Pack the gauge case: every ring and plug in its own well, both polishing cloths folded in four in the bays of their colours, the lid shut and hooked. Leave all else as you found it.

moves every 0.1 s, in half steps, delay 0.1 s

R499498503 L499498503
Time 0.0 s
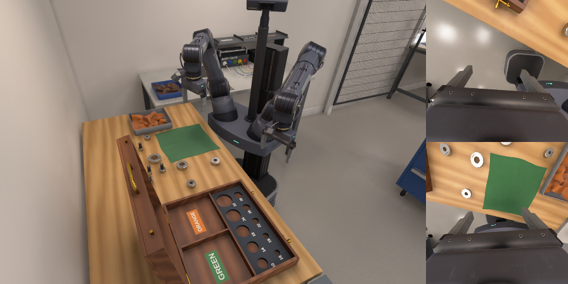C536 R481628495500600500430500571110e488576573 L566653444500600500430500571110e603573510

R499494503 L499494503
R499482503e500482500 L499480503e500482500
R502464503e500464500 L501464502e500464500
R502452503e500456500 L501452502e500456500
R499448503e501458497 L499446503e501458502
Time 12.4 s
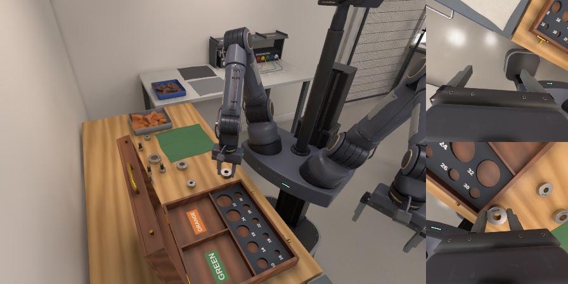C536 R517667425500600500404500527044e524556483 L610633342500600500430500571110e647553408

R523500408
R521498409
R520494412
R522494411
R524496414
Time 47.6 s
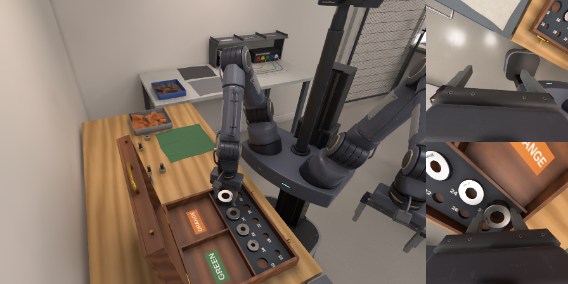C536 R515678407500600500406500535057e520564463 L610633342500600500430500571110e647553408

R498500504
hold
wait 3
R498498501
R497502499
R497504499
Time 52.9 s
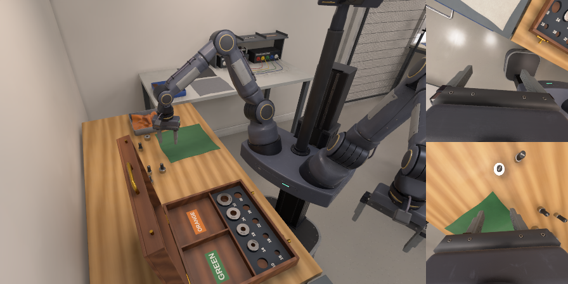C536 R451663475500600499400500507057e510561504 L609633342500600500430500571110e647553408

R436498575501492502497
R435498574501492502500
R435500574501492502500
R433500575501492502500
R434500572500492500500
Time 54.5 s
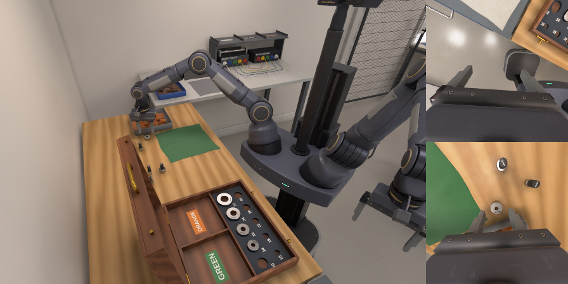C536 R417676511500600499400500492052e488583512 L609633343500600500430500571110e647553408

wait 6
R503504498500500500503
R502510496500500500494
R502518496
R502524496500500500490
R502526496
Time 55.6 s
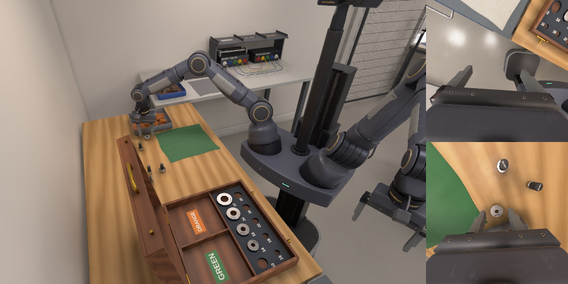C536 R418680510500600499400500492045e487584511 L609633343500600500430500571110e647553408

R502524496
R502518499
R500508500
R502502499
hold
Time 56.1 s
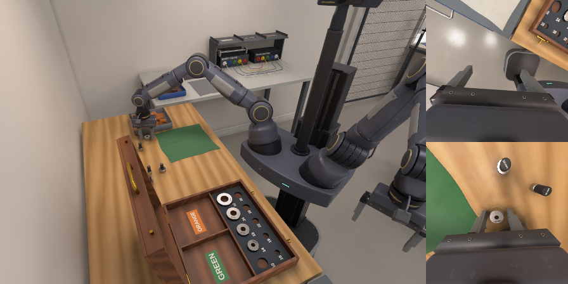C536 R418685510500600499400500492045e485586511 L609633343500600500430500571110e647553408

hold
R501498502500500500475
hold
hold
hold
hold
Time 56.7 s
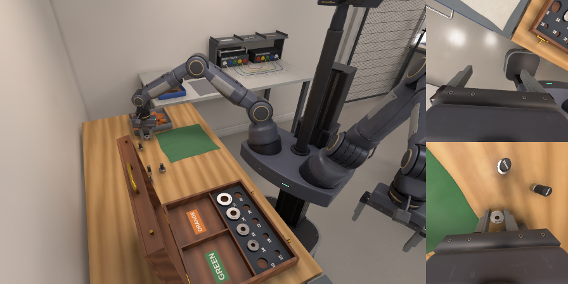C536 R418685510500600499400500492031e485586511 L609633343500600500430500571110e647553408

hold
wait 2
R502482499
R502464499
R502442499
R507426496
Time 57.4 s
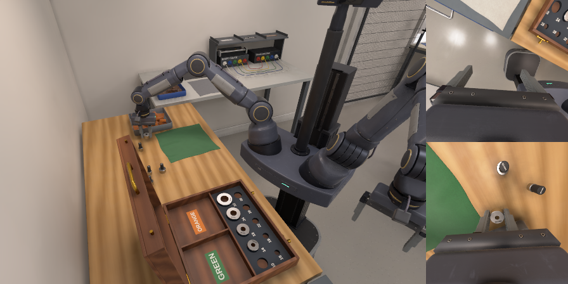C536 R418678509500600499400500492030e487583511 L609633343500600500430500571110e647553408

R520426476
R539438452
R554464436
R560488427
R564498425
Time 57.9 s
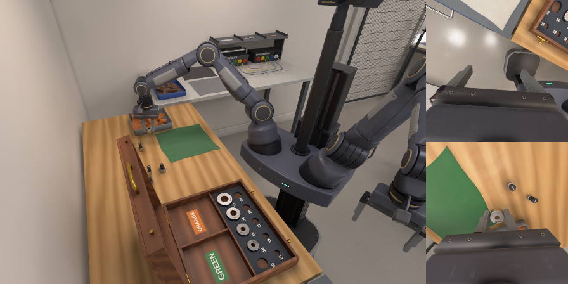C536 R427665498500600500400500492030e496573508 L609633342500600500430500571110e647553408

R563496423
R563496423
R563498423
R561500424
R562500421
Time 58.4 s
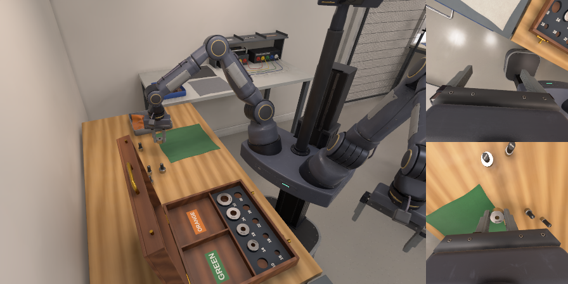C536 R443665476500600500400500492030e504565504 L609633342500600500430500571110e647553408

R561498424
R563498423
R563498423
R561498424
R559498425
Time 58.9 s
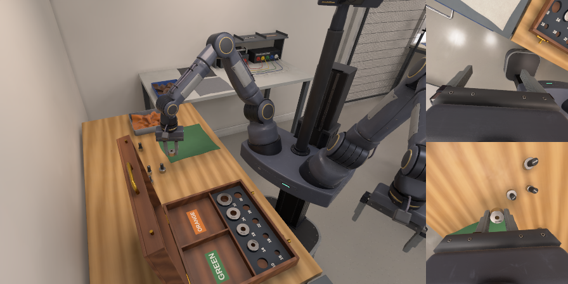C536 R460665455500600500400500492030e508562498 L609633342500600500430500571110e647553408

R559498425
R559496425
R564496422
R562498426
R559498425
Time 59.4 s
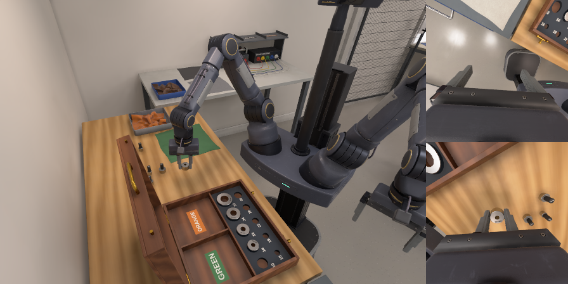C536 R477665433500600500400500492030e511561489 L609633342500600500430500571110e647553408

R558500423
R558500423
R558498423
R560498427
R559500428
